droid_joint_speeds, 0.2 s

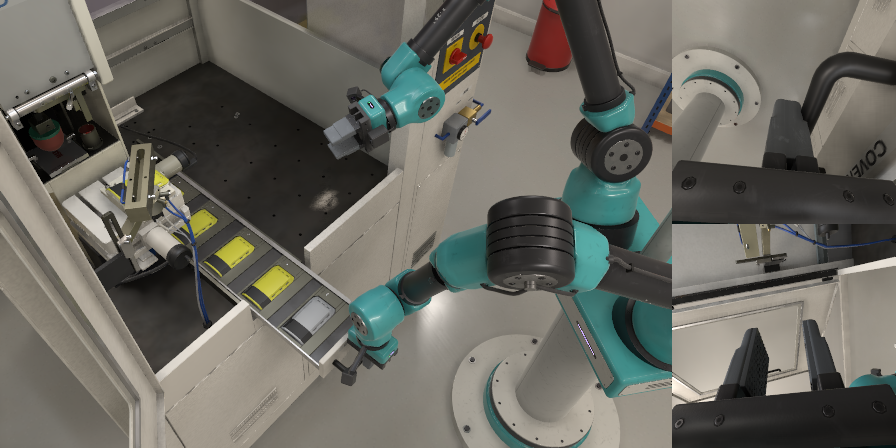R joints 7 18 120 146 32 -93, 629 -209 390, 93 28 -25, -21 -17 -96, 33. L joints -15 60 110 -51 26 103, 597 61 3, -1 1 -100, 63 -78 -1, 0. Camera 761 580 1098, -11 -63 -77, -99 17 0

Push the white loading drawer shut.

[0.00, 0.00, 0.00, 0.00, 0.00, 0.00, 0.64, -0.10, 0.10, -0.26, 0.31, 0.12, -0.24, 1.00]
